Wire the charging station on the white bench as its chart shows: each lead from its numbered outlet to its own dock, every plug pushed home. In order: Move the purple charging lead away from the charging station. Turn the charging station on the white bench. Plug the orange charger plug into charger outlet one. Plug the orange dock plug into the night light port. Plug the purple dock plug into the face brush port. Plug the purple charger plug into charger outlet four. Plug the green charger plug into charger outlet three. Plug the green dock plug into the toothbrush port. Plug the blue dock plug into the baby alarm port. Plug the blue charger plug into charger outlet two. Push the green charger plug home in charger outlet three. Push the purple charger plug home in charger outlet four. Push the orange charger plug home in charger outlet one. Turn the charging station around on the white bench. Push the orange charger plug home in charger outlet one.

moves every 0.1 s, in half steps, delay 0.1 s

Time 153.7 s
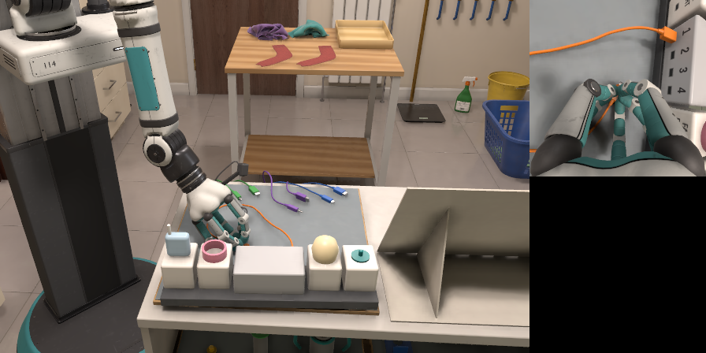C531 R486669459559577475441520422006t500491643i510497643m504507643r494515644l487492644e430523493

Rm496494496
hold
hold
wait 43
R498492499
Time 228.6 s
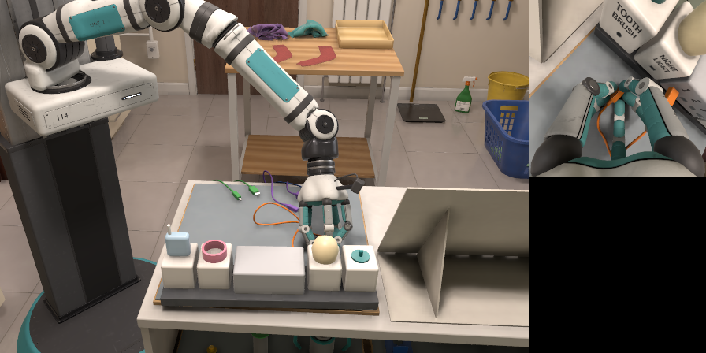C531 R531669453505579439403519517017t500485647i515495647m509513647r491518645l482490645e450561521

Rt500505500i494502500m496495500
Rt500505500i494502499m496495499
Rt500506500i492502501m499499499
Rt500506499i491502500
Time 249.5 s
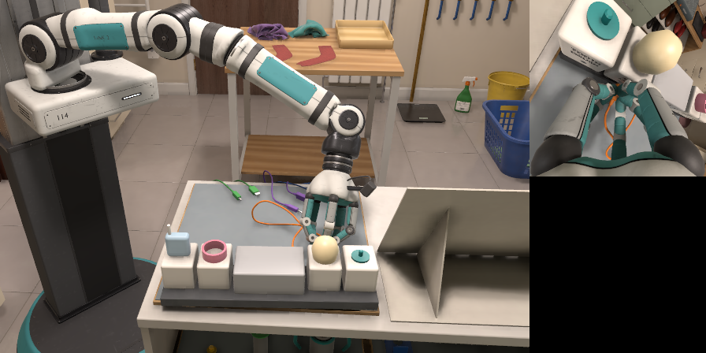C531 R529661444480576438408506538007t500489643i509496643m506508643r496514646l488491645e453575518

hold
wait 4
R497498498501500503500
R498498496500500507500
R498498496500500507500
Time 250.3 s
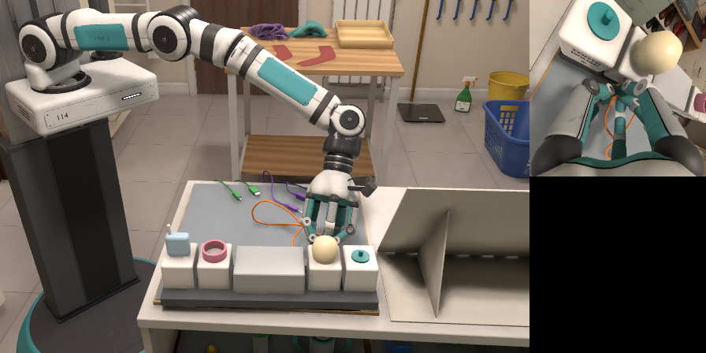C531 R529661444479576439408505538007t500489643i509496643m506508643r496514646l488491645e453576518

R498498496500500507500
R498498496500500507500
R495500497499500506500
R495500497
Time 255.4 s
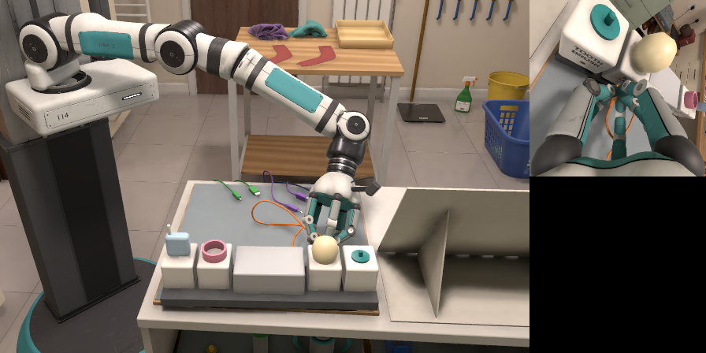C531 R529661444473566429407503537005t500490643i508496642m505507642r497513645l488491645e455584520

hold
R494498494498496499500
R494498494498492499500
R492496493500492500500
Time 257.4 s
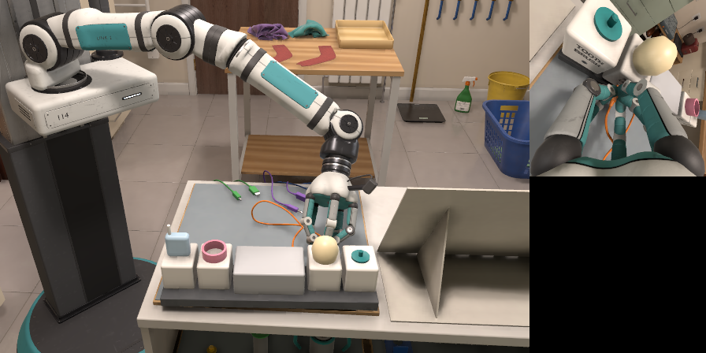C531 R529661443480566428405505530005t500490643i508496642m505507642r497513645l488491645e454576520

Rt500514490i480507484m488484485r513474479l524514480
R494500490l525514480
hold
Rt500513491
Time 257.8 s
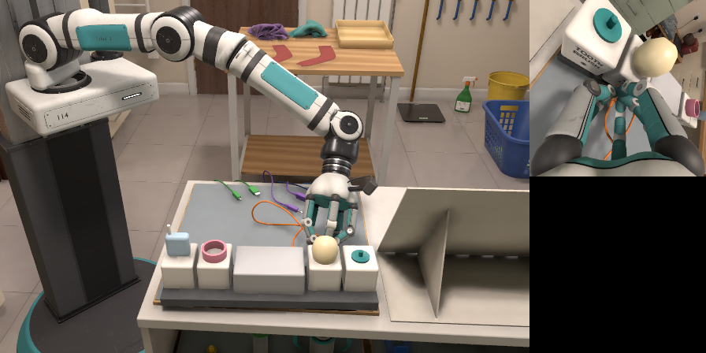C531 R529661442480566428405505531004t500491642i508497642m505506642r497513645l489491645e454577520

R493498491
hold
hold
R496498495488500500500t500511493i483506487m490486488r511476482l522513483
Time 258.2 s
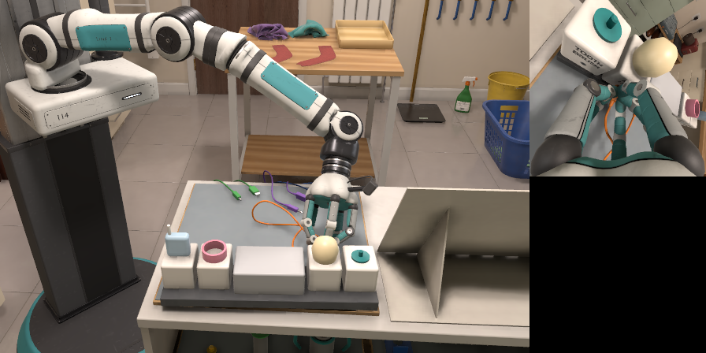C531 R529661442480566428405505530004t500491643i508497642m505506642r497513645l489491645e454577520

R495498497478500501500t500507496i489504493m493491493r507481488l516511489
R496498500474500501500t500504498i493503495m495494496r505485491l512509492
R496496500477502500500t500502499i495502497m497497498r503487494l509508494
R495496497484502500500t500501499i497501498m498499499r502489495l507507495
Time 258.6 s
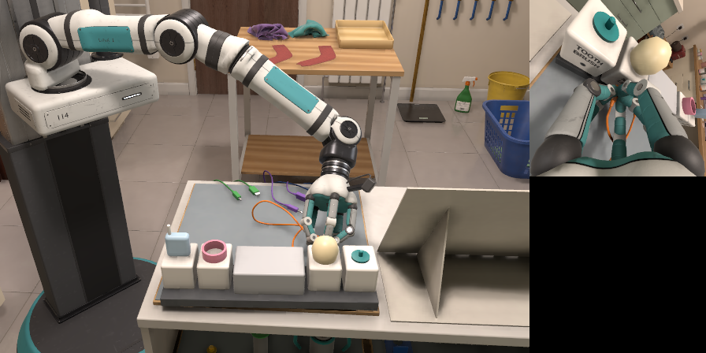C531 R529661443480555419405508530006t500490643i509496643m505507642r497514645l488491645e455579522

Rt500500499i498501499m499500500r501490496l506507496
R496498500500500500500t500499500i499501500m500501500r500491496l506506497
Rt500501500m499500500r501490496
R497498501t500501500l506507497
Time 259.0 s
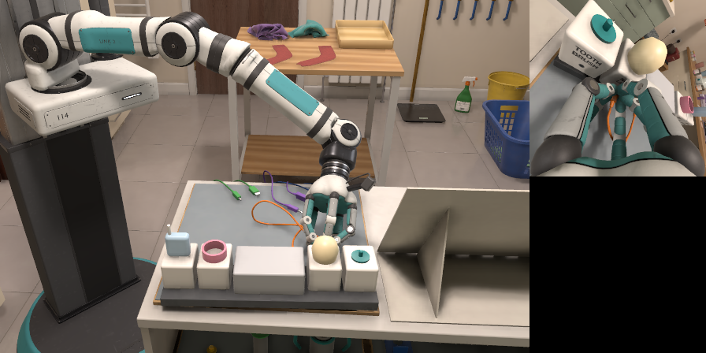C531 R529661443479552417405509530009t500488644i510496644m506508643r496515646l487491646e455581523

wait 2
Rr502491496l506506497
R497496501t500499500i500500499m500501500r501493497l503505497
R496494502t500491501i508498501m505508502r495501499l495502499
R495490504t500484502i515496502m510514503r490508500l487499500
R496488507t500484502i516495503m510515503r489510500l486499501
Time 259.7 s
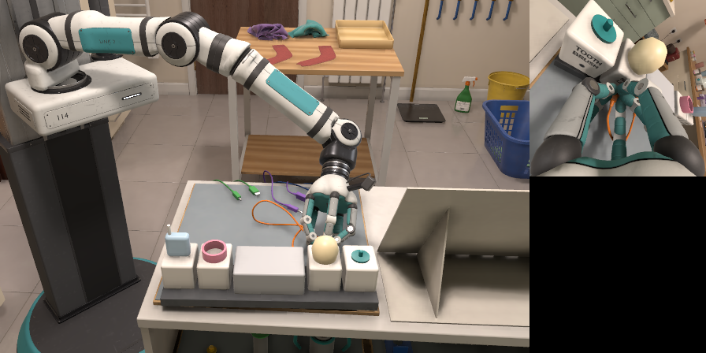C531 R529660443479552417405509530012t500486645i512495644m508510644r495515647l486491646e455580523

R498486511r488510500l486499501
R496486514r493505500l493500500
R496484519r497501500
R497478521l501500500
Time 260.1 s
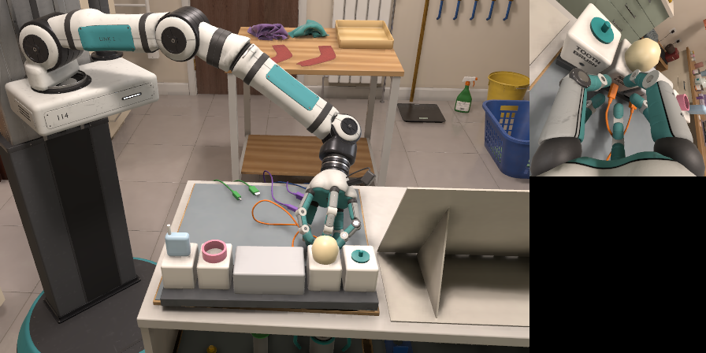C531 R529658445479552417405509530043t500471647i527491647m517524647r483525646l471491647e455577524

R497472528i501500500l501500500
R498468531
R497478521
hold
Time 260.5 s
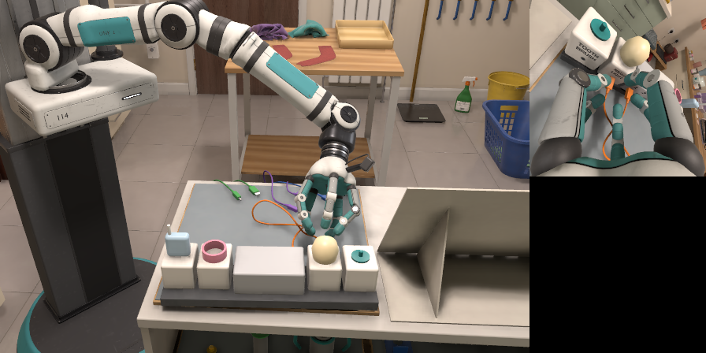C531 R529653451479552417405509530044t500470647i528491647m518524647r482524646l472491646e455571527

hold
hold
hold
hold
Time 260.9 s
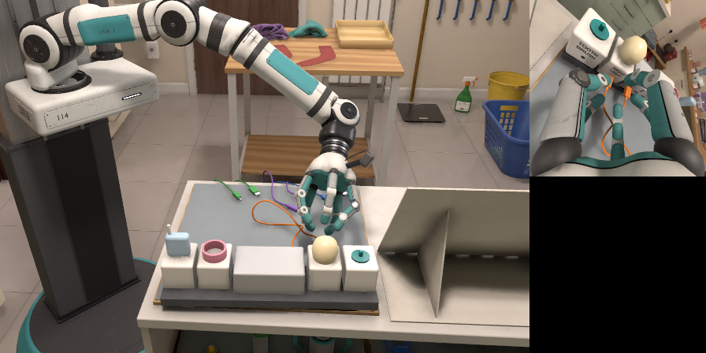C531 R529652451479552417405509530044t500470647i528491647m518524647r482524646l472491646e455571527

R496492502500498500500
R495486509499494502500
R489484522496482502500
R484488535494470506500
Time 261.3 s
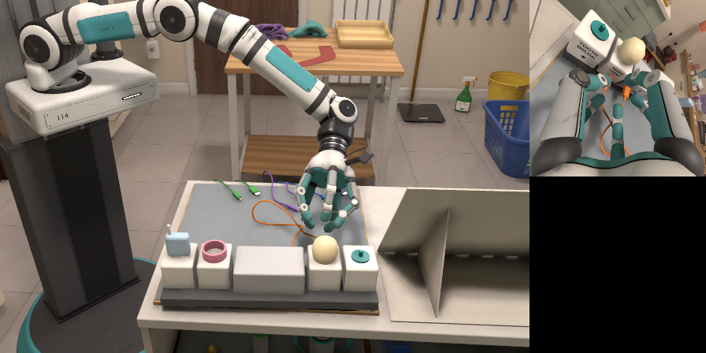C531 R528651453482551416404509526044t500470647i528491647m518524647r482524646l472491646e454568528

R479492548497460505500
R478498557500454504500
R475502562505450503500t500499500l499500500
R472508567513446501500
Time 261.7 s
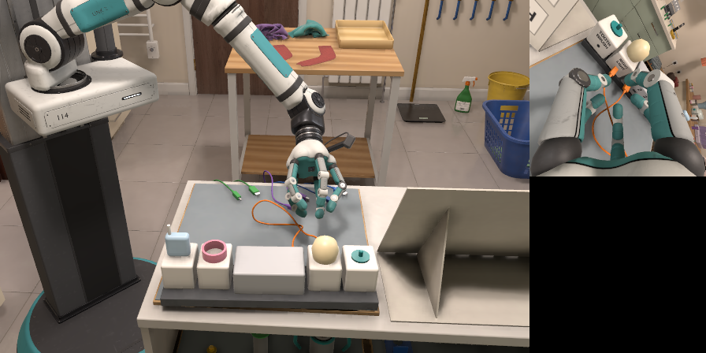C531 R525650463507549413400505495044t500470647i529491647m518524647r482524646l472491646e449551533

R466510573522444499500
R463510578530444497500
R462512580536446498500i501500500r499501500
R466514577536452503500
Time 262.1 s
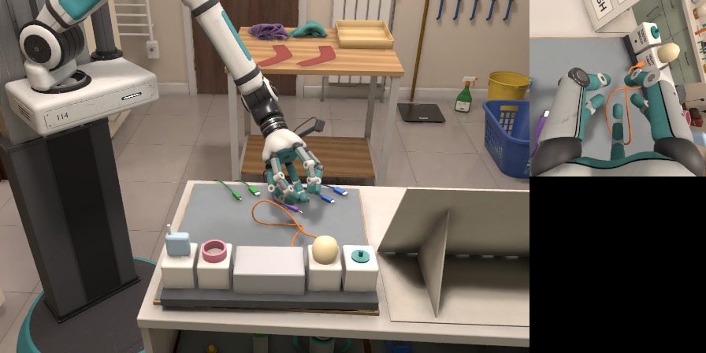C531 R520653480541562433411511456044t500469647i529491647m518525647r482524646l471491646e438533536

R472516567534462506500
R480518546525474505500
R486518527516484505500
R495514513508492502500
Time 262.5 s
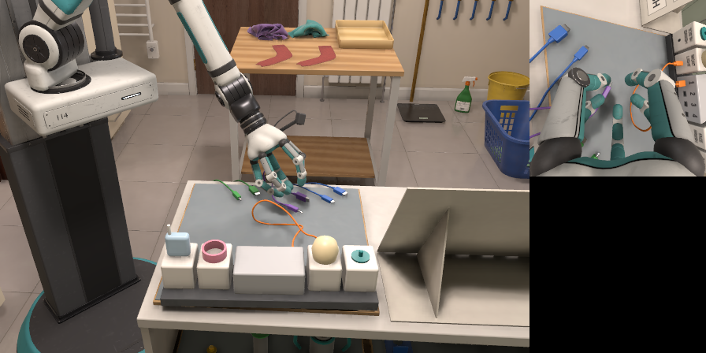C531 R514657494552575459424519438045t500469647i529491647m518525647r482525646l471491646e429524534

R498508503504498500500
hold
hold
hold
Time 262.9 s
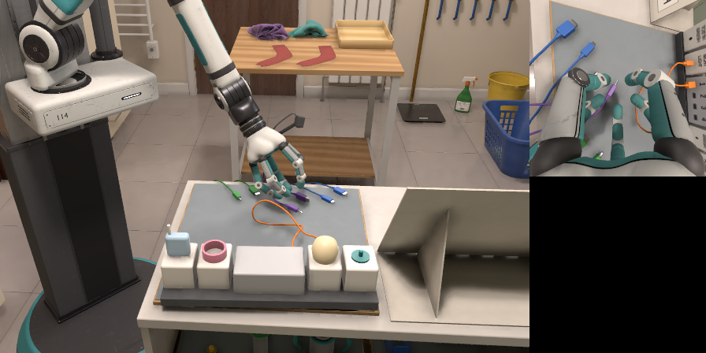C531 R514659495552577462425520437045t500469647i529491647m518525647r482525646l471491646e429525534

hold
R498502499i499500500m500499500
R499516495500506500500t500504500i496501500m497496500r502498500l503501500
R501530491500512500500t500505500i495501500m497495500r502497500l504501500
R505530491t500505500i495502500m497495500r502497500l504501500
R507522492t500505500i495502500m498497500r502496500l504501500
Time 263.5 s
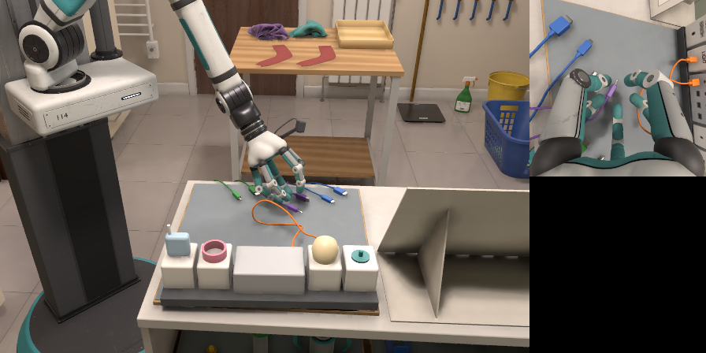C531 R515663494550577460422520440040t500472647i527491647m516522647r483524646l472491646e432528533

R505514491r503497500l504501500
R503514495t500504500i496501500m498498500r503497500l504501500
R501512498t500505500i495501500m497496500r503497500l504501500
R496508502t500505500i494502500m496495500r503495500l506502500
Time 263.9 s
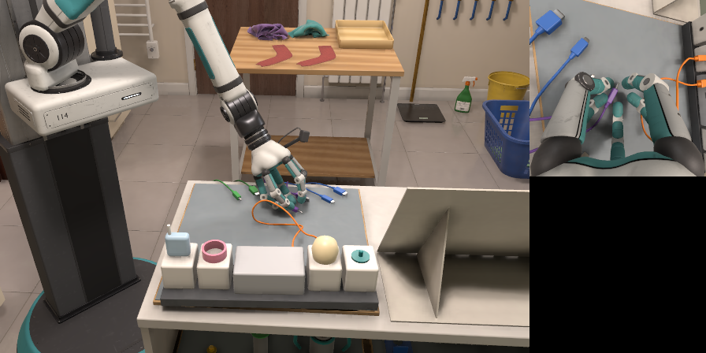C531 R517667492550577460422520441031t500477647i522493647m514519647r485520646l477492646e435531532

R492506505t500505500i494502499m496495499r504493500l507503500
R491506507t500505500i494502499m496495499r505492500l505502500
R492504505t500505500i494502499m496495499r504492500l501502500
R493504503t500505500m497496500r496501500l497501500
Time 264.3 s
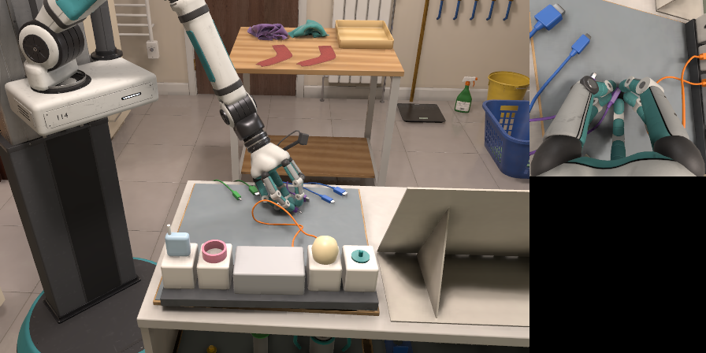C531 R516669493550577460422520441018t500483647i516495647m510513647r492515646l484493646e436532532

Rr497500500l499502500
Rt500502498i497501498m498497497r501494497l503504498
Rt500505496i492502495m495493494r504490495l508506496
Rt500508494i488504492m493490492r506486493l512507493
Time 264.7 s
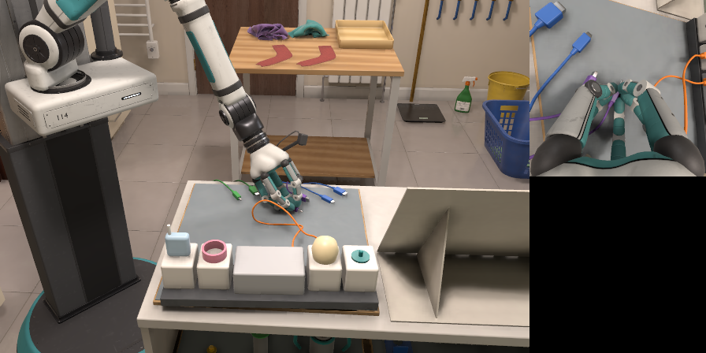C531 R516670493550577460422520441011t500488647i512496646m507510646r493514646l486492645e436532532

Rm493491493r506486492l512508493
R497498501t500507496
hold
hold
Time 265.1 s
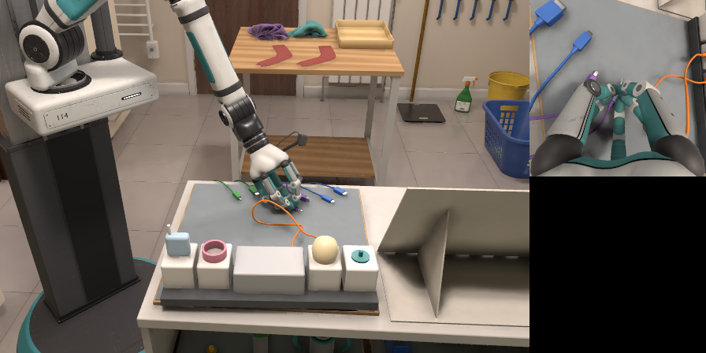C531 R515670494550577460422520441006t500490644i509497644m506508644r495512645l488492645e436532532

R497496501
R497490501
R498484499
R498474499
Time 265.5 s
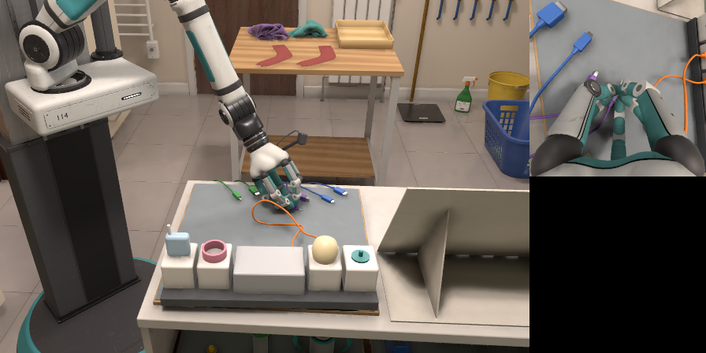C531 R515669494550577460422520441006t500490644i509497644m506508644r495512645l488493645e436532532

R497470501
R497478501
hold
hold
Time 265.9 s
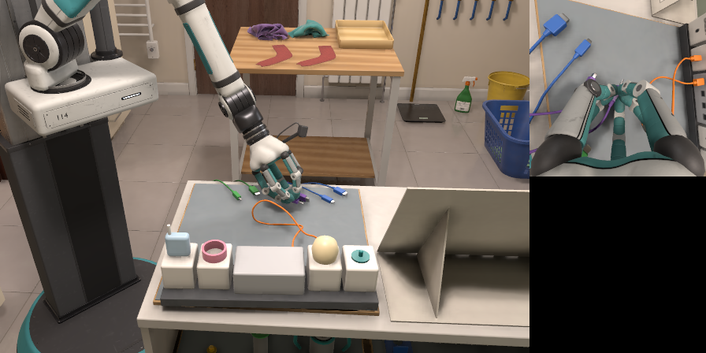C531 R515664494550577460422520441006t500490644i509497644m506508644r495512645l488493645e433529533

hold
hold
R496496500
R497496498
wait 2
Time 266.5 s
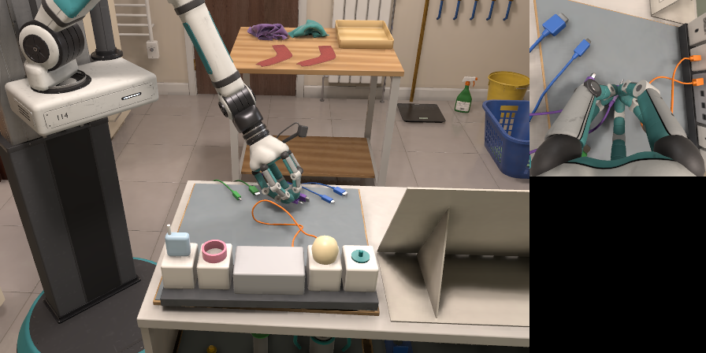C531 R515664493550577460422520441006t500490644i509497644m506508644r495512645l488493645e433529533

hold
R497490501
R496482500498502499500
R490470494498506499500
R483462485498510499500
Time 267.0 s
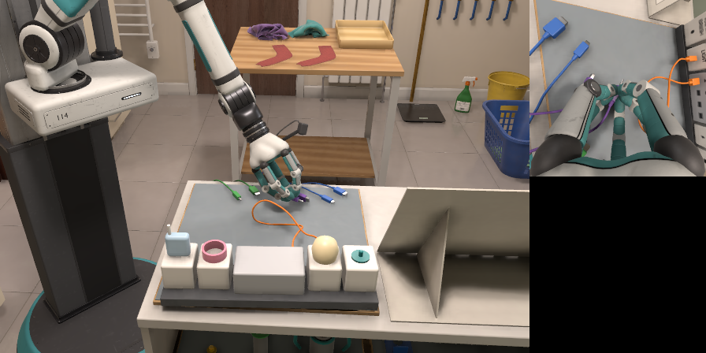C531 R515662493550576459421520442006t500490644i509497644m506508644r495512645l488493645e432528533

R466460468499520497500
R449466453498532496500
R436476439496542495500
R428488429496550495500
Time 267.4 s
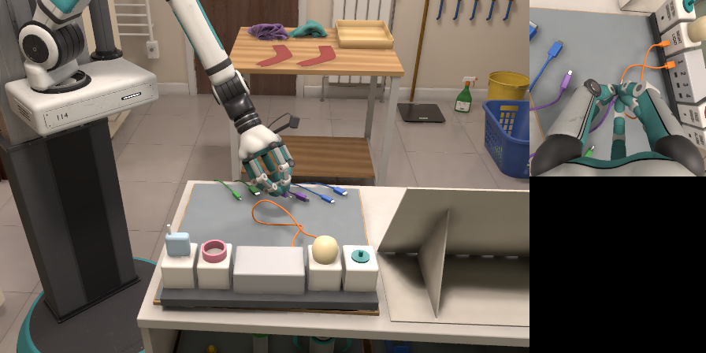C531 R507654485543575449412521457006t500490644i509497644m506508644r495512645l488493645e427523533

R426496425496554495500
R424504424495556497500
R426512425494554499500
R431518431493552500500
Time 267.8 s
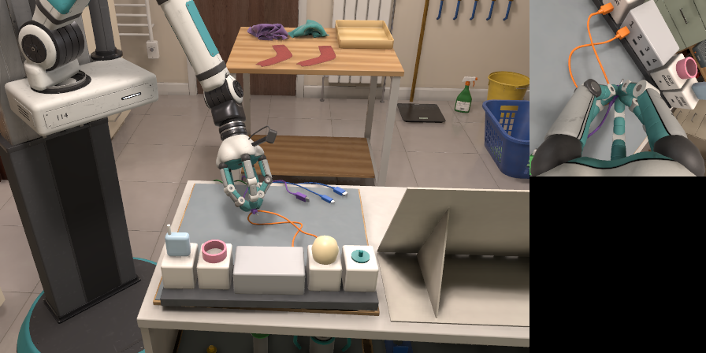C531 R491654468522572434403523493006t500490644i509497644m506508644r495512645l488493645e426523530

R442524437495548501500
R452526444496540502500
R465524453496526502500
R478518463497514501500
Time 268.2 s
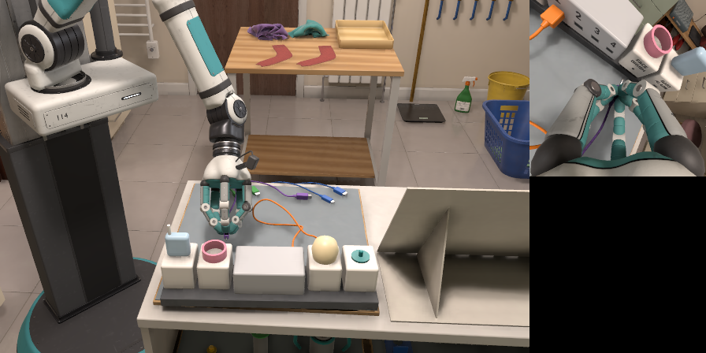C531 R479660455499570428405523524006t500490644i509497644m506508644r495512645l488493645e430529523

R488510477
R494504487500502500500
hold
hold
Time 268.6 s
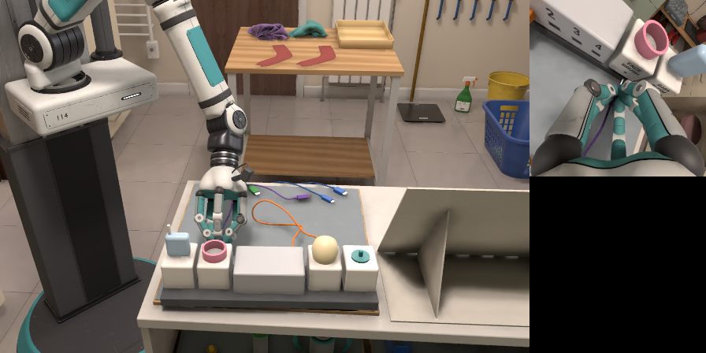C531 R477662450495569428407522528006t500490644i509497644m506508644r495512645l488493645e431532520

hold
R498498499
hold
hold
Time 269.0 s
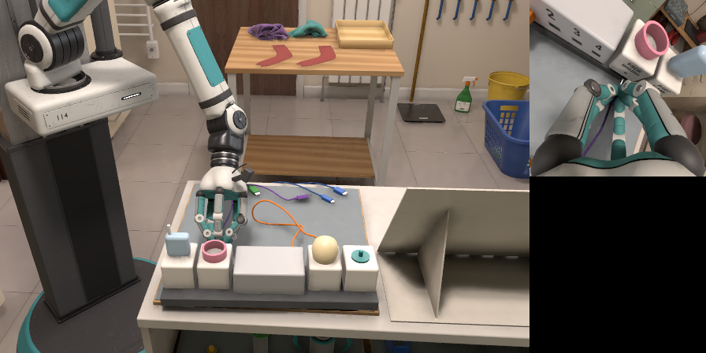C531 R477662450495569428407522528006t500490644i509497644m506508644r495512645l488493645e431532520

hold
hold
hold
hold
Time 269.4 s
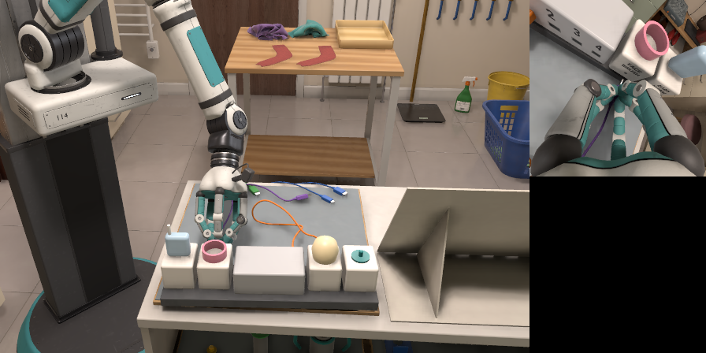C531 R477662450495569428407522528006t500490644i509497644m506508644r495512645l488493645e431532520

hold
hold
hold
hold
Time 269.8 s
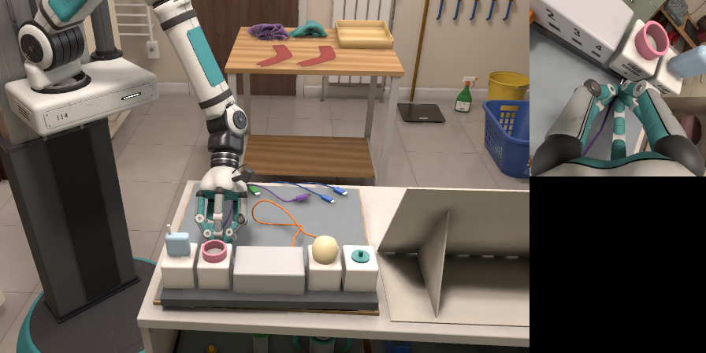C531 R477662450495569428407522528006t500490644i509497644m506508644r495512645l488493645e431532520

R496494495504500500500
R496492491509500501500
R494492490510502499500
R496496491508502498500
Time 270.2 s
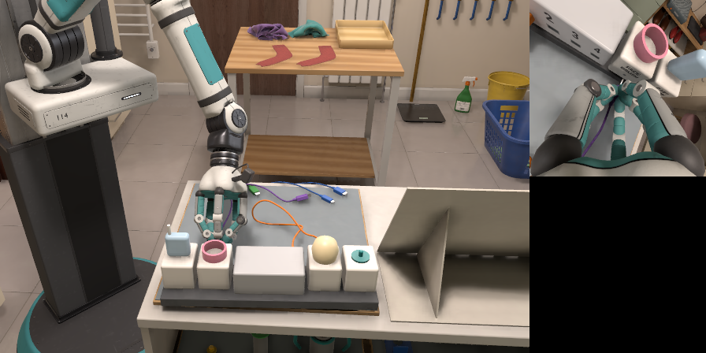C531 R477661449495572431406521528006t500490644i509497644m506508644r495512645l488493645e430531519

R498496492
R497496493
R497498493
R497498493
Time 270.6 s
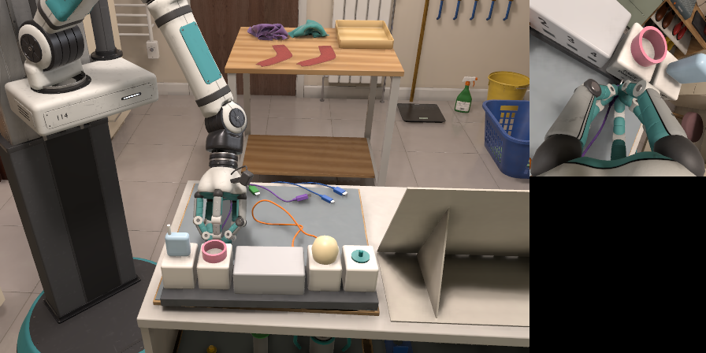C531 R477661447495574433407521530006t500490644i509497644m506508644r495512645l488493645e429531518

hold
hold
hold
R500498500
R502498501
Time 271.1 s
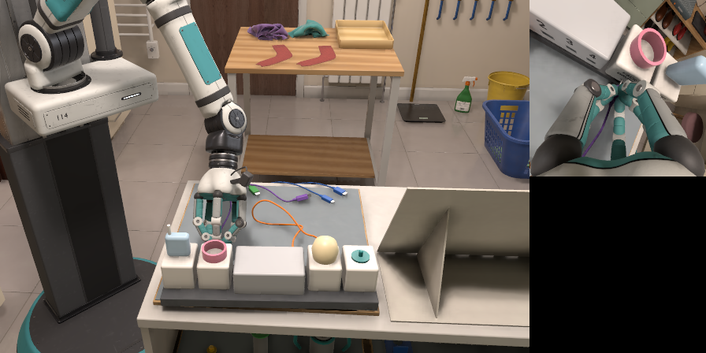C531 R477661447495574433407521530006t500490644i509497644m506508644r495512645l488493645e429531517

R500498500
R498498499
R498498496
hold
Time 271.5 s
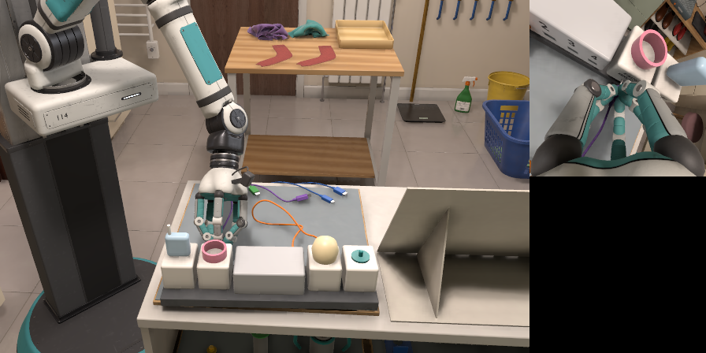C531 R477661447495574433407521530006t500490644i509497644m506508644r495512645l488493645e429531518

R498498496
hold
R497498501
hold
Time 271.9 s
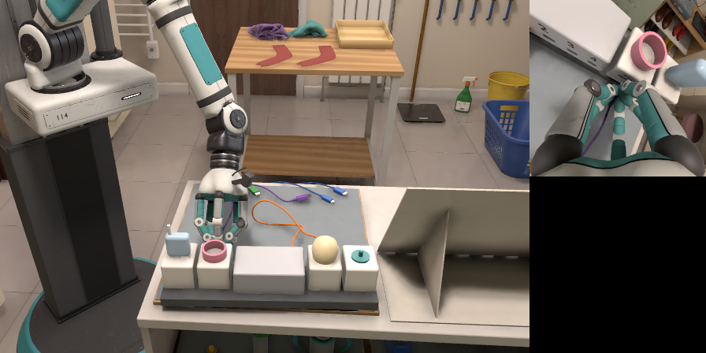C531 R477661446495574433407521530006t500490644i509497644m506508644r495512645l488493645e429531517

hold
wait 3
R497498501496500500500
R497498501491500499500
R498498499488500500500
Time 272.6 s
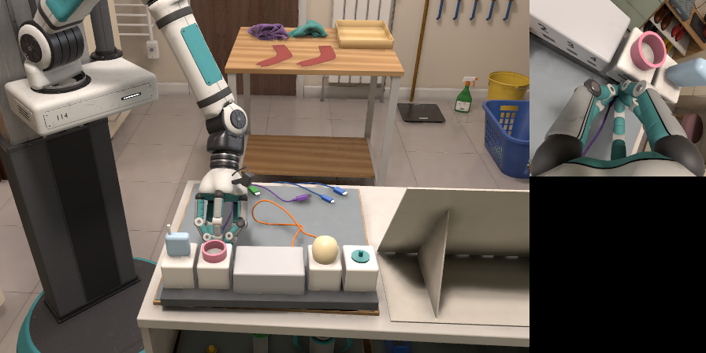C531 R477661446495573431407522529006t500490644i509497644m506508644r495512645l488493645e429531517

R497498498487500502500
R498498496488500500500
R498498496488500500500
R496498495488500500500m494492494
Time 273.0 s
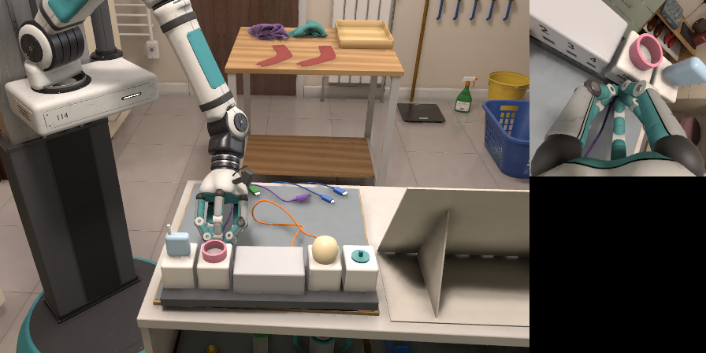C531 R477661446495567426407524528006t500490644i509497644m506508644r495512645l488493645e431533518

R498498496488500500500
R498498496491500499500
hold
hold
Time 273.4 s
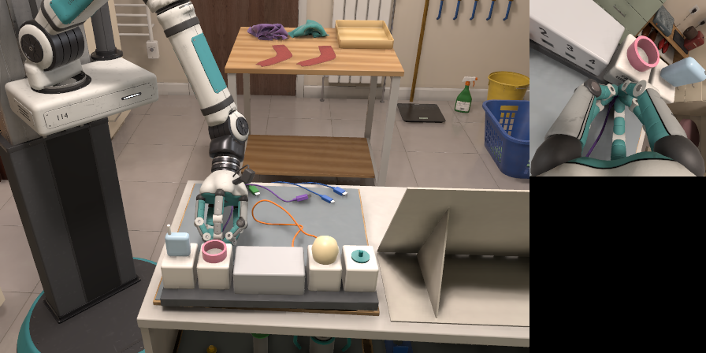C531 R477661445495561421407525526006t500490644i509497644m506508644r495512645l488493645e433535519

hold
hold
hold
hold
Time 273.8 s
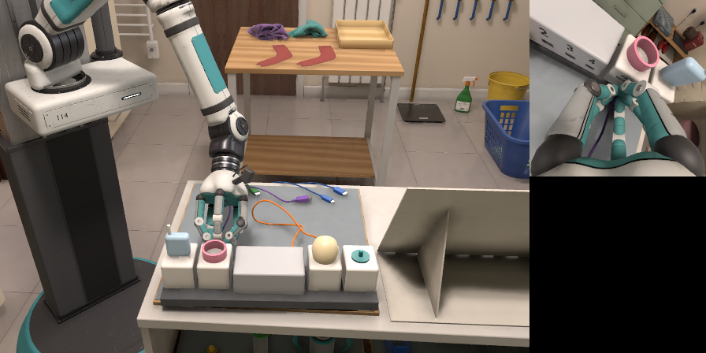C531 R477661445495561421407525526006t500490644i509497644m506508644r495512645l488493645e433535519

hold
hold
hold
hold
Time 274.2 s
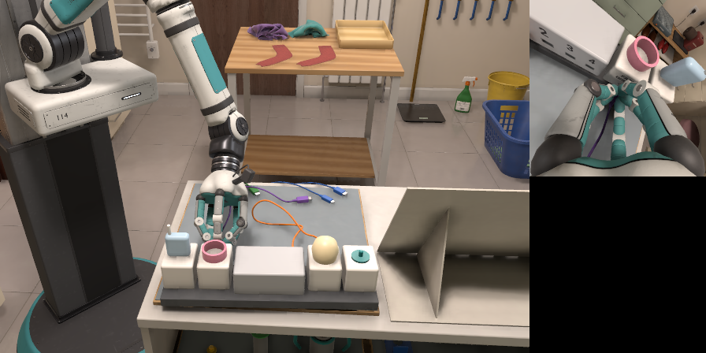C531 R477661445495561421407525526006t500490644i509497644m506508644r495512645l488493645e433535519

hold
hold
hold
hold
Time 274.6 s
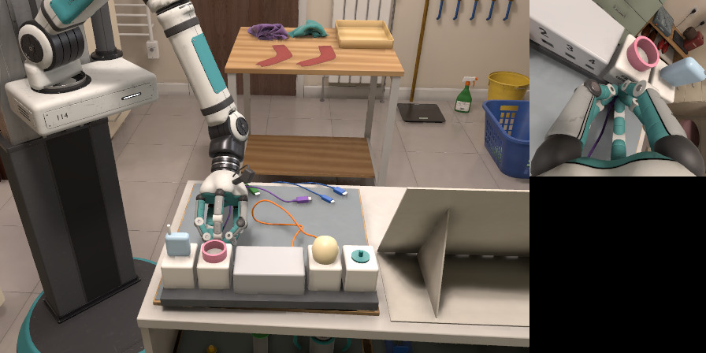C531 R477661445495561421407525526006t500490644i509497644m506508644r495512645l488493645e433535519

hold
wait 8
Rt500508495i487504492m492490492r507484490l513508491
R497500498t500512493i483506488m489486488r510481487l518510488
R498500496t500512492i482506487m489485487r510480486l519510487
